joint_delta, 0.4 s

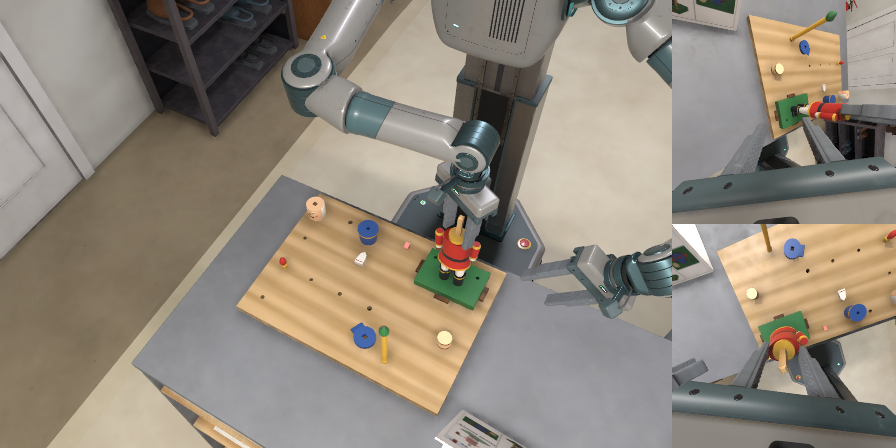R joints 83 0 -89 93 -98 92 -58, 517 132 1075, 1 -1 -100, -48 -88 0, 53. L joints 38 62 -40 101 104 -77 24, 540 319 1042, 0 -64 -77, -2 -77 64, 66. Torso joints 867. Base. Camera 1194 330 2101, -46 -34 -82, -51 86 -7

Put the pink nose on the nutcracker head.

R525545522501526510423500 L574395455516384470440500 B500500500
